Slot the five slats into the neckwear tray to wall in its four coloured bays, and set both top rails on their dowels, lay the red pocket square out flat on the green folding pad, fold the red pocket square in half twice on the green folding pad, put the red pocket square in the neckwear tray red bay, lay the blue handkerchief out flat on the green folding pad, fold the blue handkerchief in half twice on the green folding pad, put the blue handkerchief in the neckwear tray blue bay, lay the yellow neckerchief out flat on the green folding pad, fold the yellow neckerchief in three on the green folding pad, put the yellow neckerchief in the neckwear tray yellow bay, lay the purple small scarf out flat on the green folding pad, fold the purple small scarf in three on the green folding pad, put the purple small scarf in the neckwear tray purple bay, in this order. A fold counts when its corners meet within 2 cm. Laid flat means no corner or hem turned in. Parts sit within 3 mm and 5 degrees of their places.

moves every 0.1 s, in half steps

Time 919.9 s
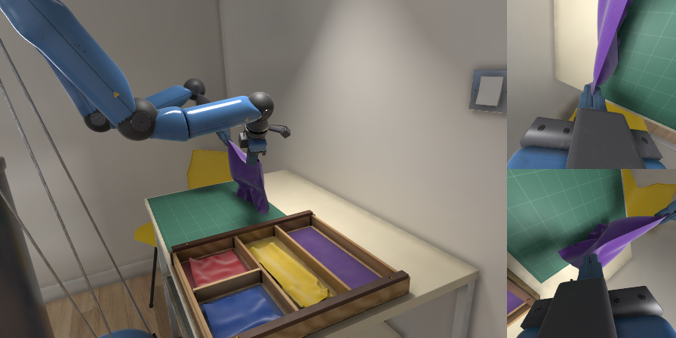C518 R491581512484583554481444581003e431530443 L471576559543589518419546465006e371538527

R475520488 L476520491503500494500
R474520487 L474522490503500494500
R472520486 L474522490504500493500
R471518487500502500500 L473522489504500493500
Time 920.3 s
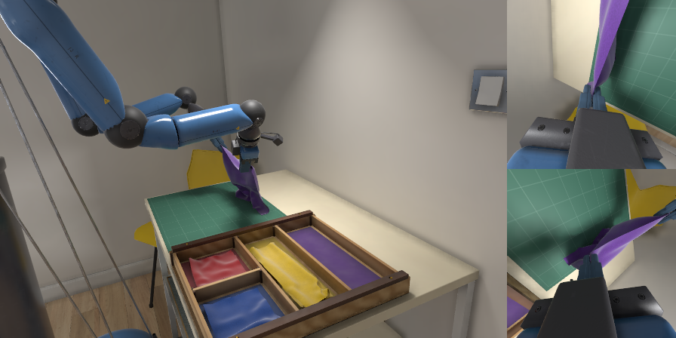C518 R485586510484583554482444581003e425533440 L465581557547586520421551466006e363541524

R470516486 L471522487504500493500
R468518485 L468522487504500493500
R470518486 L468524487503500494500
R470520486500502500500 L468524487503500494500
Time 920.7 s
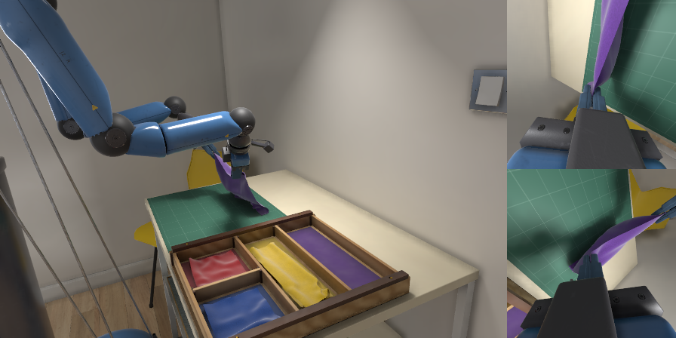C518 R478590507484583554483444581002e418537437 L459586554551583522424556467006e353542521

R468522485 L470526486503502494500
R467524483 L470526486503502494500
R468524485 L467526486503500494500
R467524486497502500500 L467528486503500494500
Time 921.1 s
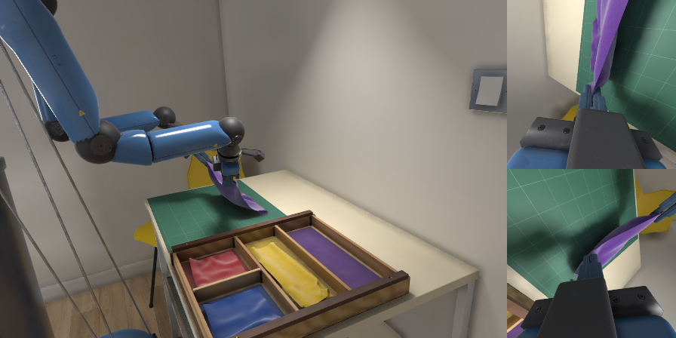C518 R472595504485583554483444581002e411539433 L452592552554581523426559468006e343543519

R467526486 L467528486503500494500
R468526485 L467528486503500494500
R468526485 L467528486501500496500
R468526485500502500500 L467528486501500496500
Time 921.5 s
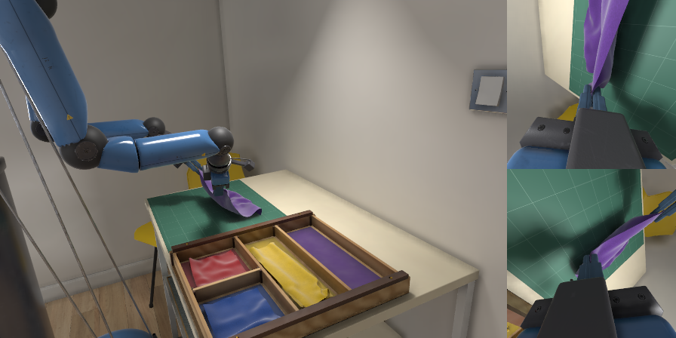C518 R465600501485583554484445582002e405541430 L445598549557578525428562469006e334542517

R468526485 L467530486
R468526485 L467530486501500499500
R470524486 L468528487501500499500
R470524486500502500500 L467526486500500497500
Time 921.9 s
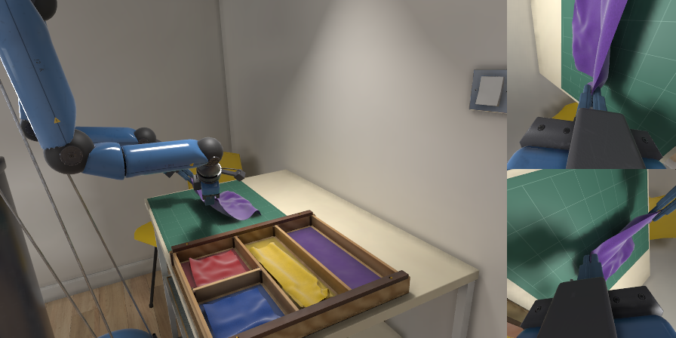C518 R457607497486583554485444582002e398542426 L437605545559577525429564470006e327541516

R470522486 L468524487
R470522486 L467526486
R471522484 L467526486
R471524484500502500500 L470524486
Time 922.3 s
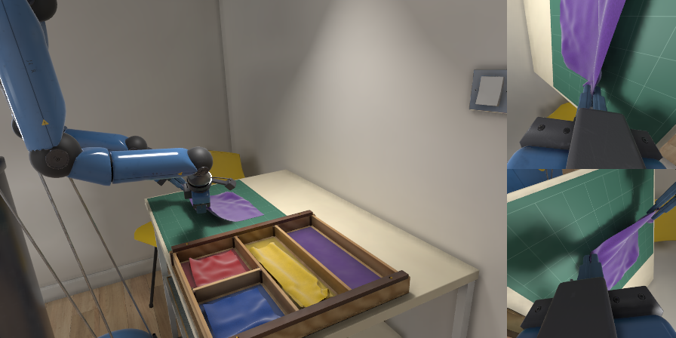C518 R450612494486583554486444582002e393543423 L430611542559576525430564470006e321539515

R471522487 L470524486
R471520487 L470524486
R471520487 L470522486
R471520487500502500500 L470522486
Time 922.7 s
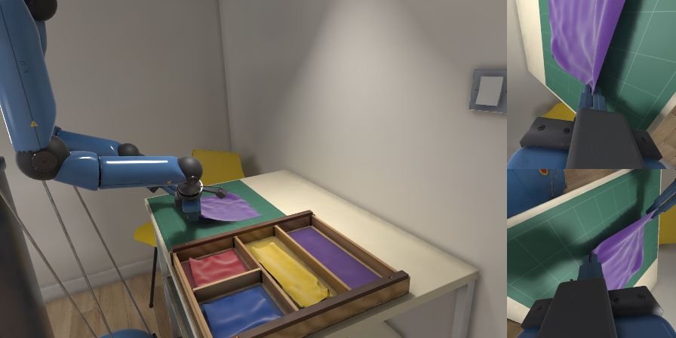C518 R444617491486583554486444582002e388543420 L423616539559576525430564470006e317538516

R471520487 L470522486
R475518488 L474520490
R480514490 L477516493
R485510492 L483512495
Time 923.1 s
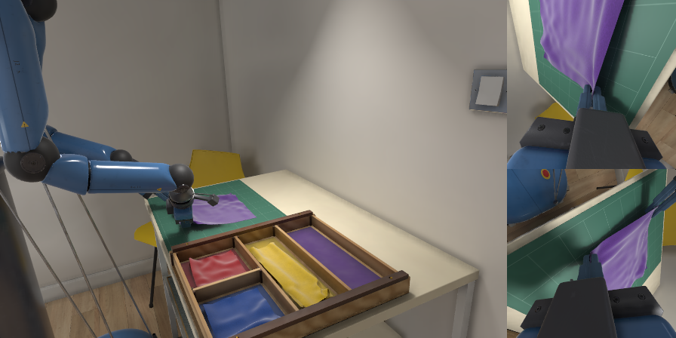C518 R438620489487583554487444582002e384542417 L418620537559577525430564470006e313537517

R491508495 L488508495
R496504496 L494504497
hold
hold
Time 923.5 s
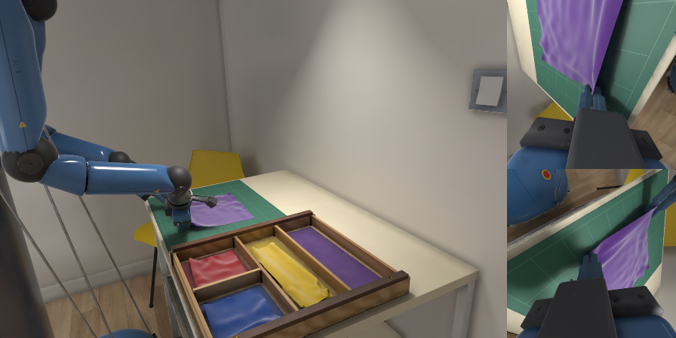C518 R437621489487583554487444582002e383542417 L417621536559577525430564470006e313537517

R500500500
hold
hold
hold
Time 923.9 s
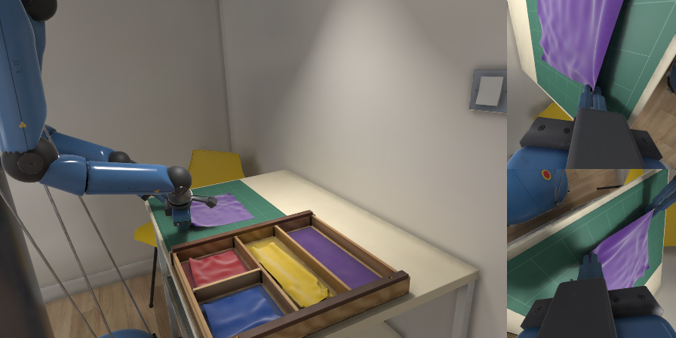C518 R437621489487583554487444582002e383542417 L417621536559577525430564470006e313537517

hold
hold
hold
hold
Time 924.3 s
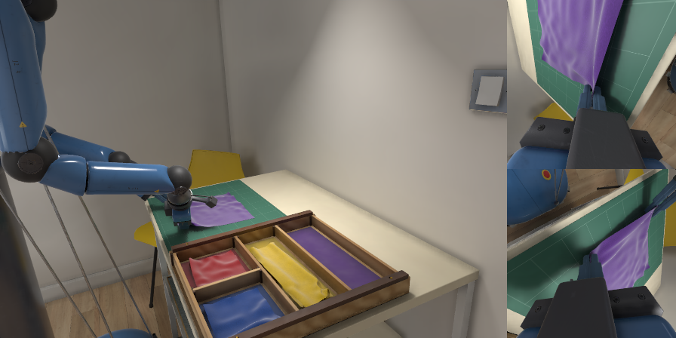C518 R437621489487583554487444582002e383542417 L417621536559577525430564470006e313537517

hold
hold
hold
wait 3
R500498500499502501507
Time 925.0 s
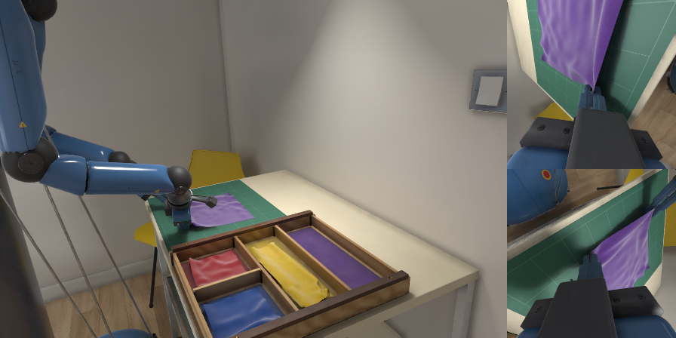C518 R437621489487583554487444582002e383542417 L417621536559577525430564470006e313537517

R500498500499502501511
R501496499500500500500
R501494496
R501496496
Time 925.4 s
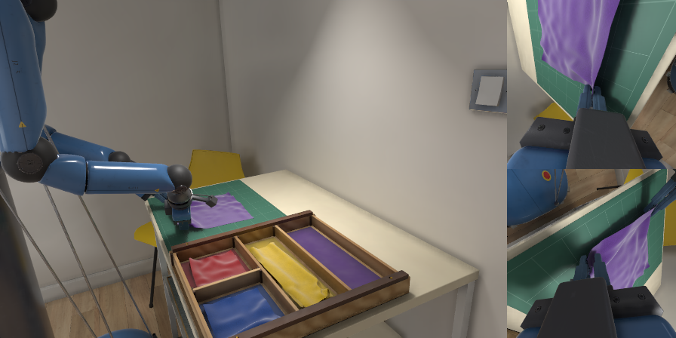C518 R438620488487583554488444582013e383542417 L417621536559577525430564470006e313537517

hold
R503498494
R505494488
R506492484
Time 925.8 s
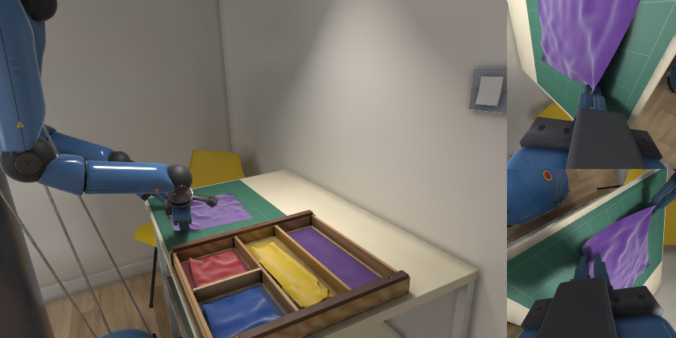C518 R438619486487583554488444582013e382542416 L417621537559577525430564470006e313537517

R508490483
R509488481
R509484481
R508478483
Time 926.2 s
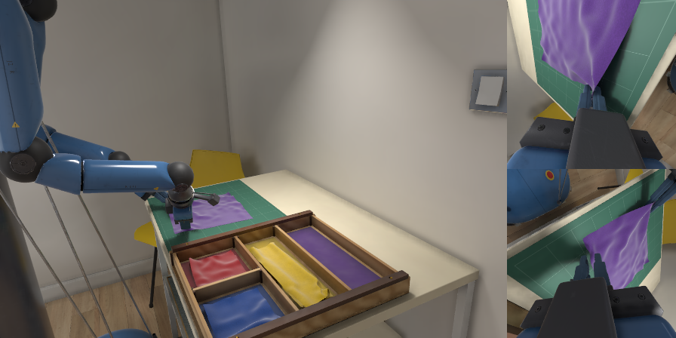C518 R440617483487583554488444582013e381542416 L417621536559577525430564470006e313537517

R506472484 L500500500500500500514
R504470487 L500498500500500500506
R502472491 L499498499500500500510
R503482497 L496496499
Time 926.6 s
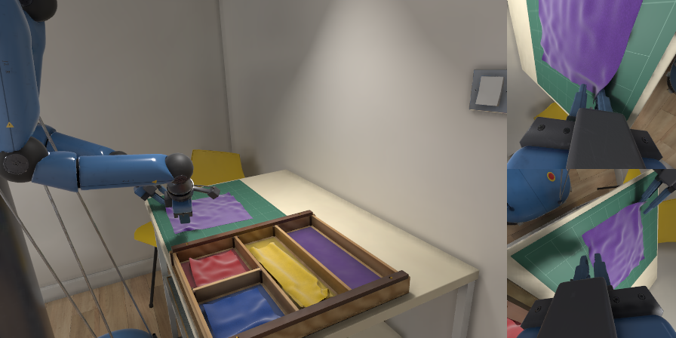C518 R441610480487583554488444582013e378542416 L417621536559577525430564470020e313537517

L494494500
R500498500
L497498500
L493496499
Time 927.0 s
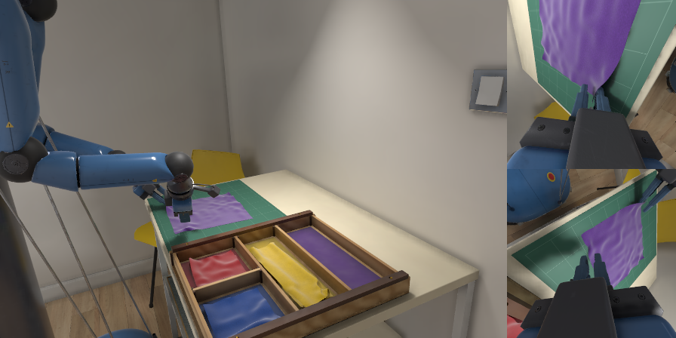C518 R441610480487583554488444582013e378542416 L416620536559577525430564470016e311536517

L486496498
L481492497
L479488497
L477484495
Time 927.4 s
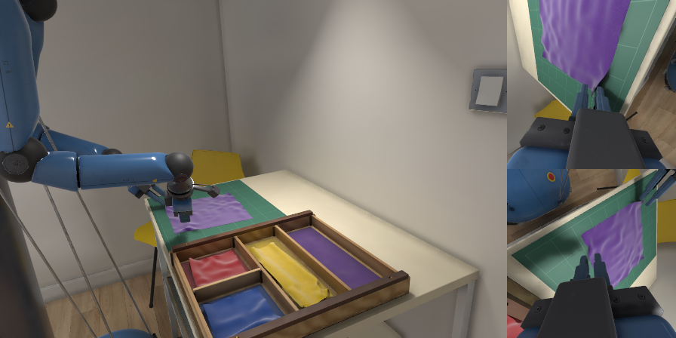C518 R441610480487583554488444582013e378542416 L411618536559577525430564470016e308534517

L479478497
L480474498
L484472499
L491470498
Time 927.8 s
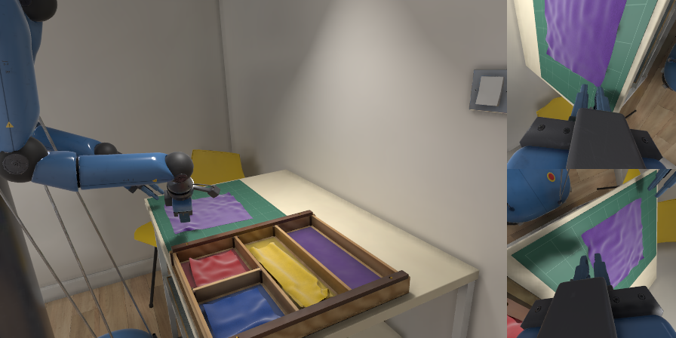C518 R441610480487583554488444582013e378542416 L408613535559577525430564470016e302532518

L496474499
L499484499
hold
hold
hold
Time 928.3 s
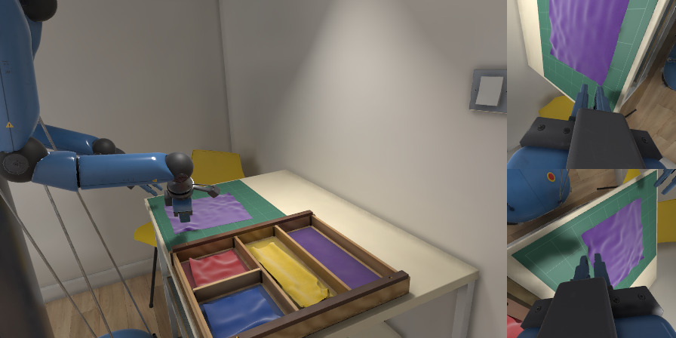C518 R441610480487583554488444582013e378542416 L407609535559577525430564470016e300531518

hold
R500496503497504500500 L507498504499494501500
R503492506496510502500 L516494506496488502500
R505488507494516503500 L526490510492484503500
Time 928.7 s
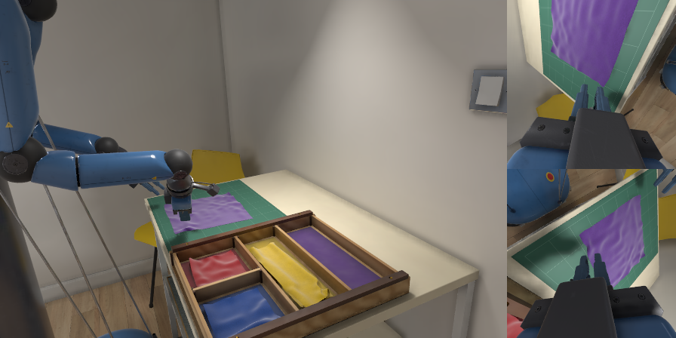C518 R441609480488584553491446583013e378542416 L409609536558577527431563466016e302532519

R506484508490520505500 L535488513489478506500
R506482511489522506500 L539486514487474505500
R508480512490524505500 L539484514487472505518
R506480511489526503500 L539484514486472506500
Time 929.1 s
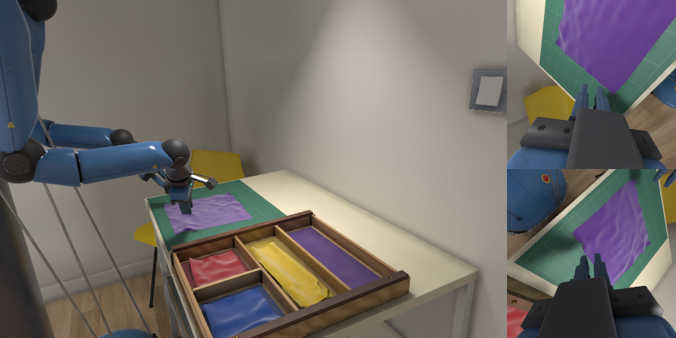C518 R443605483495588548510453588013e378542414 L418605539548583530438556445016e311536518

R505480510487526505527 L540484515486472506500
R506480511489524506500 L540486515486472506500
R506480511490524505500 L540486512486472506500
R508480510489524503500 L540484512486472506500
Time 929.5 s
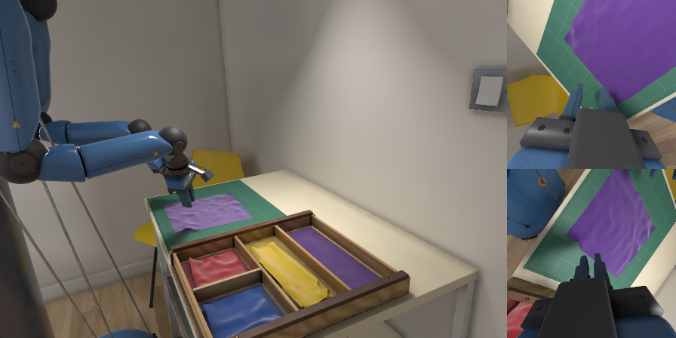C518 R444600485500591540528461588018e380542414 L427602542538588530449546427034e324540518

R508480510487524505500 L540484512486472506500
R506480511489524506500 L540486512486472506500
R505480510489526506500 L540484512486472506500
R505478510489526506500 L540484512486474506500
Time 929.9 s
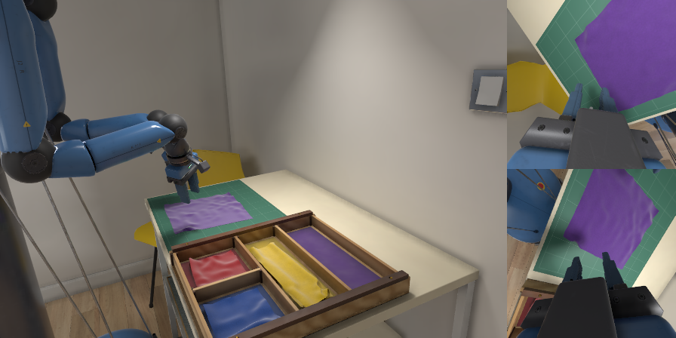C518 R446596487503595532547470583040e383542416 L436599545527592527464536414034e339542519

R505478510489524506500 L542484511486474506500
R505480510489524503500 L540484512488472508500
R506480511489524503500 L540484512486472506500
R505480510489524506500 L542484511487472505500
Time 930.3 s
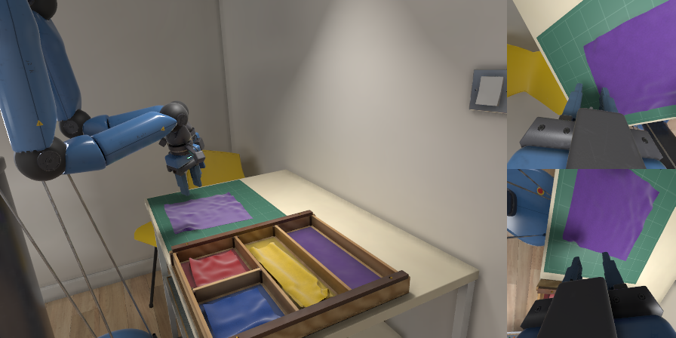C518 R447591490505597523563479575040e388543419 L445595547517596522482525405034e354542521

R506478508489524506500 L540484512487472505500
R505478510489524506500 L540484512486472506500
R505478510487524505500 L542484511486472506500
R503480511487524505500 L540484509486472506500
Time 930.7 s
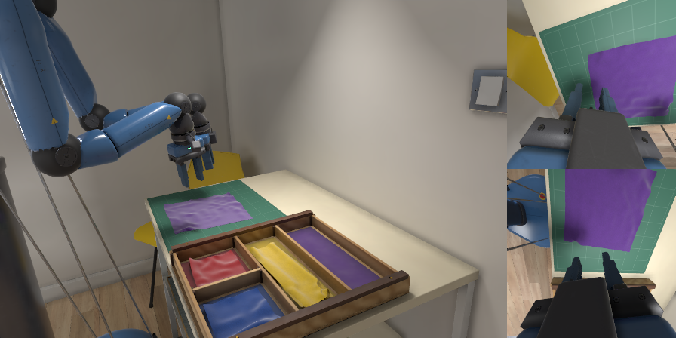C518 R448586492504599513576488563040e393543424 L454592550509599515503514401034e369539524

R502480510489526506500 L540484509486472506500
R503480508489526506500 L543484509486474506500
R503480508489524503500 L540484509487474505500
R503482508490520505500 L534484510489476503500
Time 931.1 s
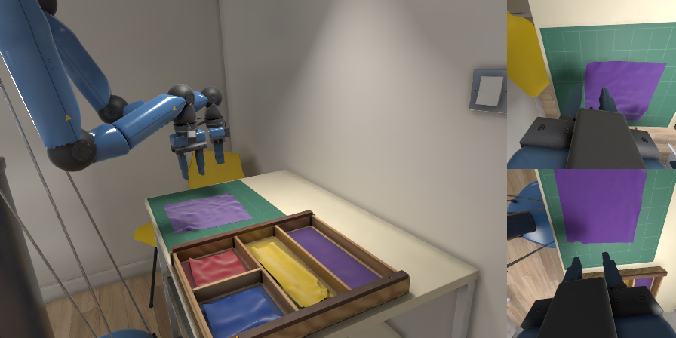C518 R449582494502600505587496548040e397542430 L463589552502600506523505403034e383534529

R502484507492518503500 L529486507489480503500
R502488507494514503500 L523490505492484503500
R500492506496508502500 L516492503496490502500
R500494503497504500500 L509494502499494501500
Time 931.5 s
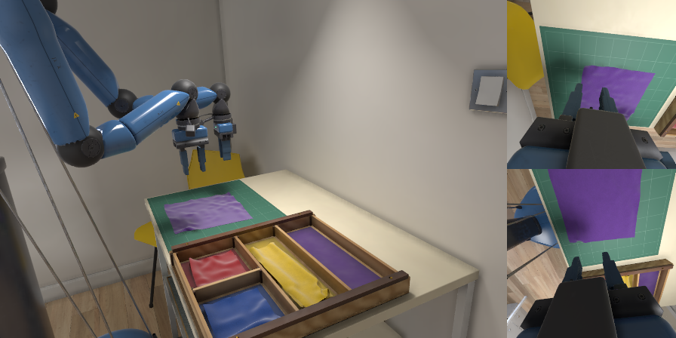C518 R449580495501600500592499540040e400541434 L468587553500600501533501406034e390530531

R500496500499502501500
hold
R499500499
hold
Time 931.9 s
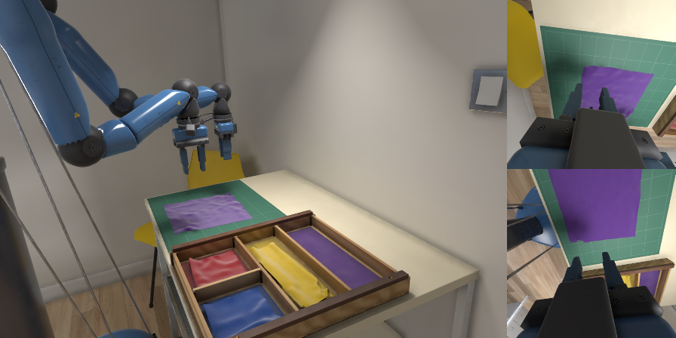C518 R449580495500600500592500540040e401541435 L468587553499600501533501406034e391529532

hold
R500504500 L500504500
R500514500e499516499 L500516500e497516500
R500530500e500532500 L500530500e497534500
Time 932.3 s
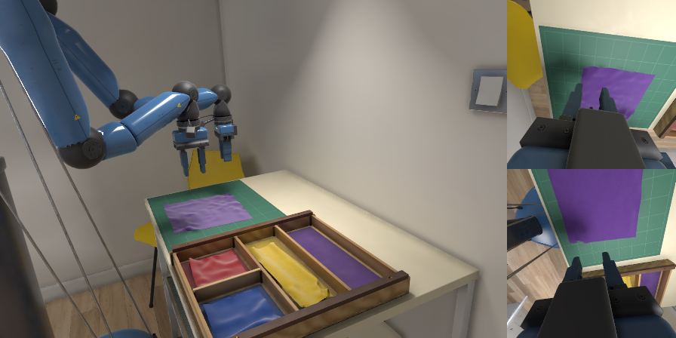C518 R449582495500600500592500540040e401542435 L468590553500600501533501406034e391530532

R500544500e499542499 L499542499e497542500
R500552500e497542497 L500552500e500542500
R500550500e497542497 L500552500e500542500
R500540500e499542499 L500540500e500542500
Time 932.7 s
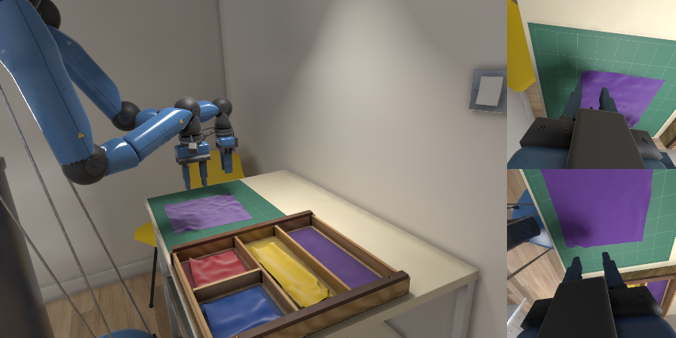C518 R449593495500600500592500540040e400551434 L468600553499600501533501406034e391540532

R500536500e500540500 L500536500e499542501
R500540500e500540500 L500540500e499542501
R500540500e500540500 L500540500e499542501
R500536500e500540500 L500536500e499542501
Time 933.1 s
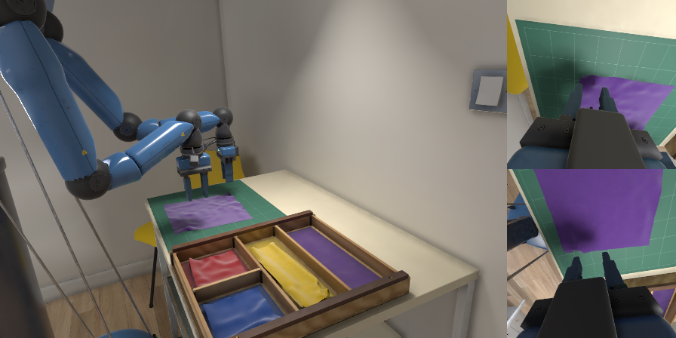C518 R449602495500600500592500540040e400561434 L468609553500600501533501406034e391549532

R500528500e501540501 L500528500e499542501
hold
hold
hold
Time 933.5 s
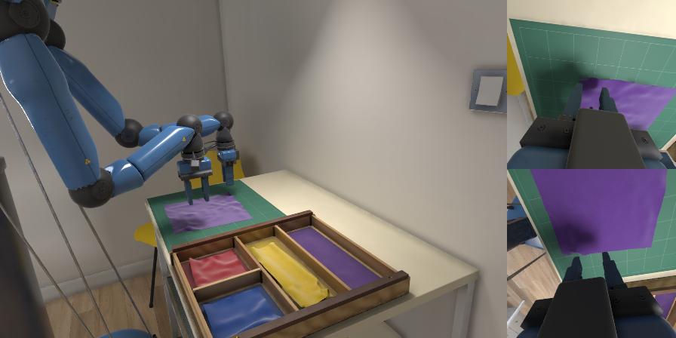C518 R449604495500600500592500540040e401566435 L468612553500600501533501406034e391554532

L499502499
hold
hold
hold
hold
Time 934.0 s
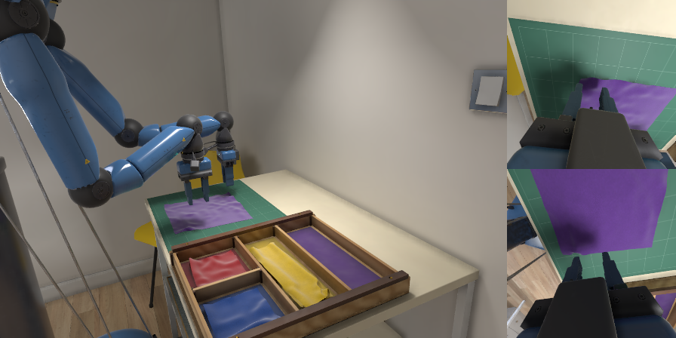C518 R449605495500600500592500540040e401566435 L468612553499600501533501406034e391554532

hold
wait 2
L499504499
L499510499
L500516497499500499500
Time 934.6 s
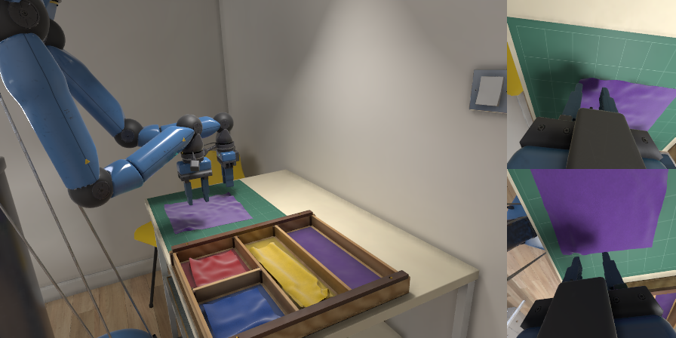C518 R449605495500600500592500540040e401566435 L468613553500600501533501406034e391554532

L498518496
L496520496
L497522494
L498524496
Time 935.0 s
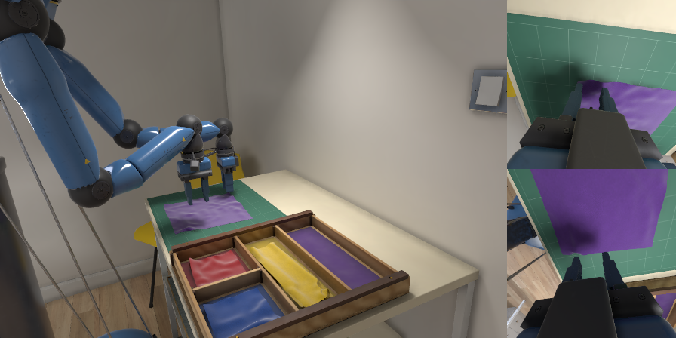C518 R449605495500600500592500540040e401566435 L467618552500600500533500406034e390555531

L499522499
L500518500
L501516501
L502512504
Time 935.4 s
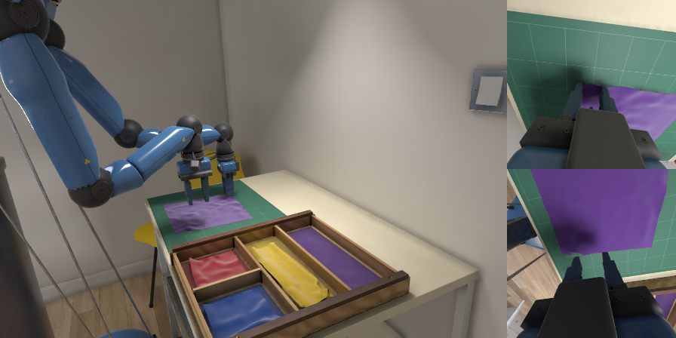C518 R449605495500600500592500540040e401566435 L467622552500600500533500406034e391554531

L500510503
hold
hold
hold
L500500500
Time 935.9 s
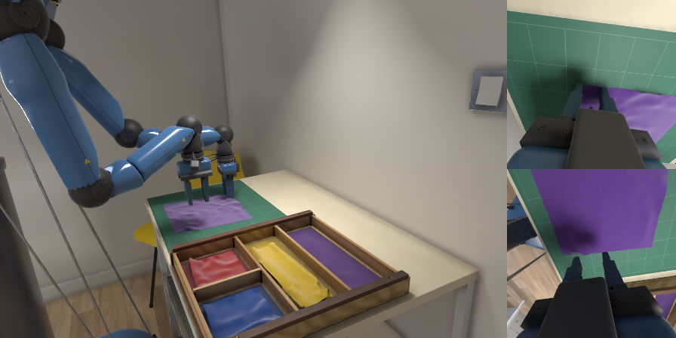C518 R449605495500600500592500540040e401566435 L467623552500600500533500406034e391554532

L500504500
L500506500
L500504500
L500504500
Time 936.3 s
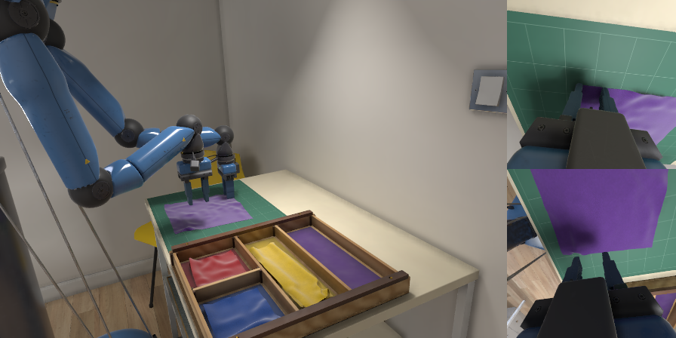C518 R449605495500600500592500540040e401566435 L467624552500600500533500406034e391554532

L500504500
L500506500
hold
hold
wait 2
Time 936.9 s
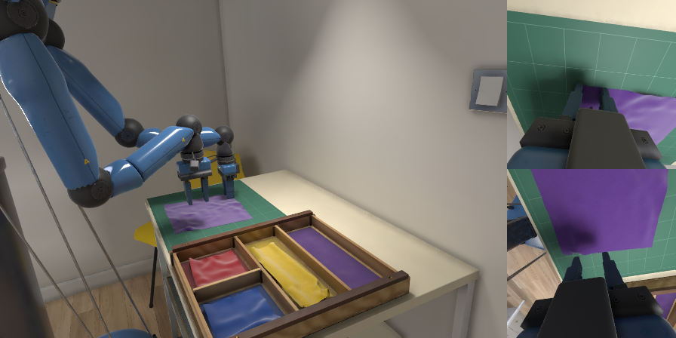C518 R449605495500600500592500540040e401566435 L468625552500600500533500406034e391554532

hold
hold
L500504500
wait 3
L500506500
hold
hold
L500504500
hold
hold
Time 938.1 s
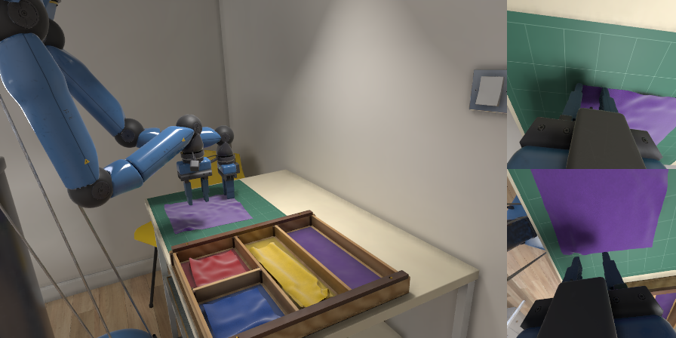C518 R449605495500600500592500540040e401566435 L468625552500600500533500406034e391554532

L499506501
hold
hold
L500496500
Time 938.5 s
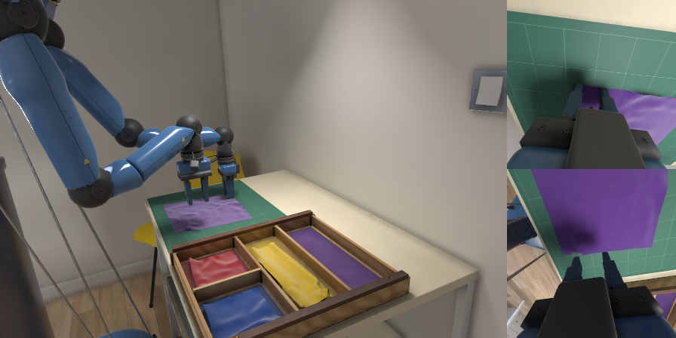C518 R449605495500600500592500540040e401566435 L467624552500600500533500406034e391554532

L499490501
L499482501
L497474500499502499500
L491472498499508499500
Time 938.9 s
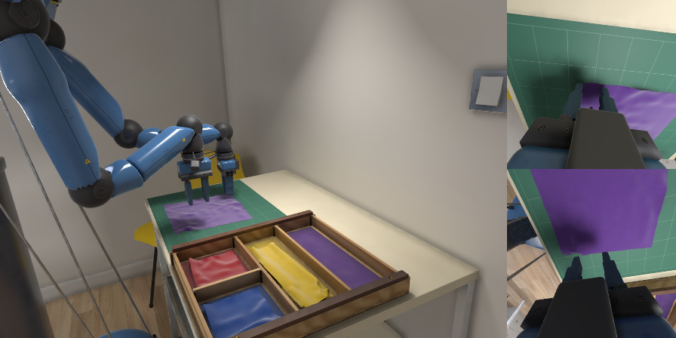C518 R449605495500600500592500540040e401566435 L467621552501600500533499406034e390555532

L487476496500514500500
L483484495501520501500
L478490491500526500500
L474492490500530500500
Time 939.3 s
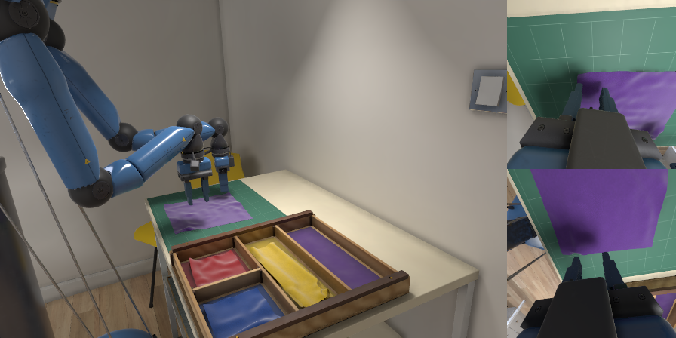C518 R449605495500600500592500540040e401566435 L463617551501600500515499401034e386557530

L473492491500532500500
L473494491500532500500
L473494491500532500506
L473494491500532500500
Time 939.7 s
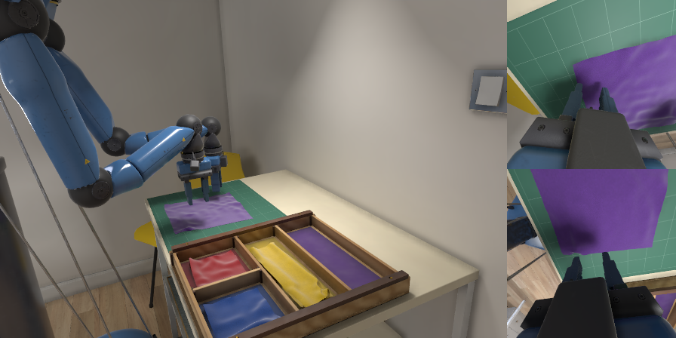C518 R449605495500600500592500540040e401566435 L457615549501600500490500400034e380560529

L473494491500532500500
L473492491501532501500
L473492491501530501500
L471494490499530501500
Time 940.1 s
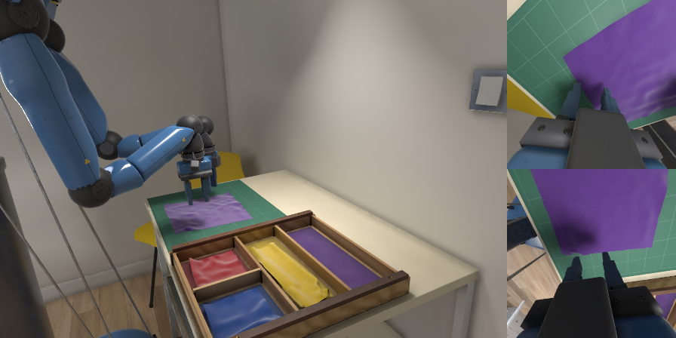C518 R449605495500600500592500540040e401566435 L451614547501600500467500406040e374562527

L471494490499532501500
L473494491500532500500
L474492493500532500500
L473494491500532500500
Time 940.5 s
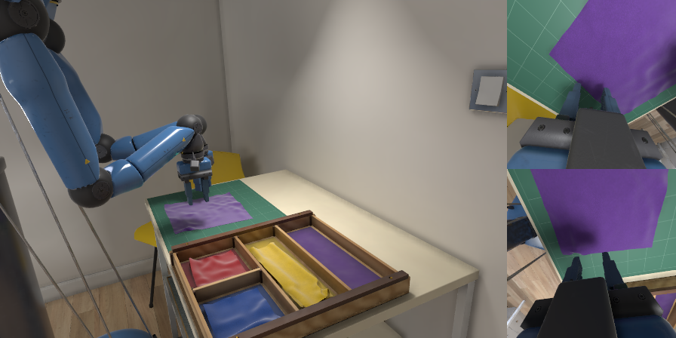C518 R449605495500600500592500540040e401566435 L445612545500600500447500415040e369564525

L473494491500532500500
L473494491500532500500
L473494491500530500500
L473494491500530500500
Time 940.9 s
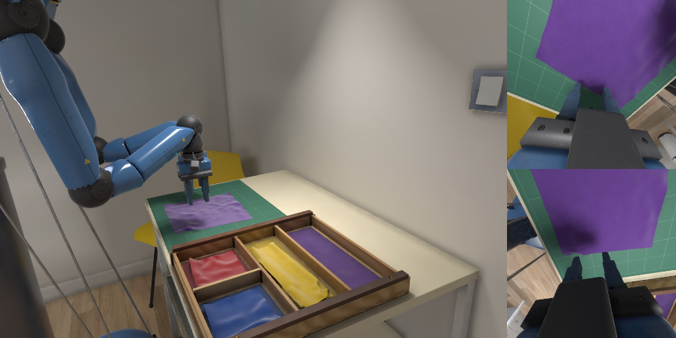C518 R449605495500600500592500540040e401566435 L439611543501600500426500432040e363566524

L473492491500532500500
L473492491500532500500
L473494491501532501500
L477496493501528501500
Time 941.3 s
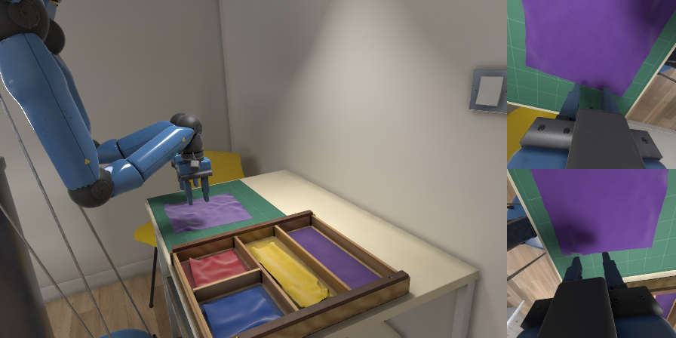C518 R449605495500600500592500540040e401566435 L433609542500600500413500450040e357567522

L480496495499522501500
L484496497500516500500
L490498496500512500500
L494498497
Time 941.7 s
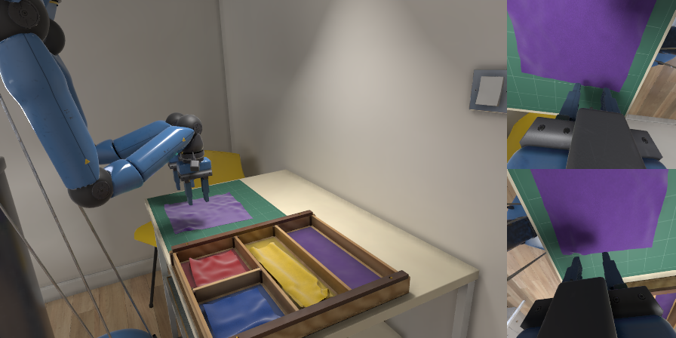C518 R449605495500600500592500540040e401566435 L430609541500600500407500463040e354567522

L499498499500502500500
L500500500
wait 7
L501498499
hold
